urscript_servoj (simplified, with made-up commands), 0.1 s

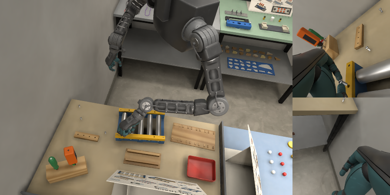R joints -17 48 -27 129 22 -79 46, 270 -231 84, -43 0 -90, 90 -1 -43, 23, tips 15 20 124, 15 73 126, 6 43 74, -10 40 66. L joints -7 40 -30 113 -10 -55 40, 452 268 75, 17 25 -95, -98 14 -13, 1, tips 17 -34 106, 19 -56 107, 7 -44 71, -10 -41 63. Torso joints 560. Base. Camera 738 851 1211, -36 -52 -78, -86 50 6
right: servoj([-0.2997, 0.8443, -0.4665, 2.2544, 0.3829, -1.3754, 0.8069])
right: rq_move(194)
right: set_thumb([0.015, 0.020, 0.124])
right: set_index([0.015, 0.073, 0.126])
right: set_middle([0.006, 0.043, 0.074])
right: set_ring([-0.010, 0.040, 0.066])
left: servoj([-0.1274, 0.7030, -0.5239, 1.9667, -0.1832, -0.9568, 0.6956])
left: rq_move(252)
left: set_thumb([0.017, -0.034, 0.106])
left: set_index([0.019, -0.056, 0.107])
left: set_middle([0.007, -0.044, 0.071])
left: set_ring([-0.010, -0.041, 0.063])
set_torso([0.560])
set_base([0.000, 0.000, 0.0000])

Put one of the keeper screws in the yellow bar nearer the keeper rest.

right: rq_move(193)
right: set_middle([0.006, 0.043, 0.075])
left: servoj([-0.1303, 0.7012, -0.5234, 1.9627, -0.1898, -0.9509, 0.6997])
left: rq_move(255)
left: set_thumb([0.017, -0.035, 0.106])
left: set_index([0.018, -0.055, 0.107])
left: set_middle([0.006, -0.044, 0.072])
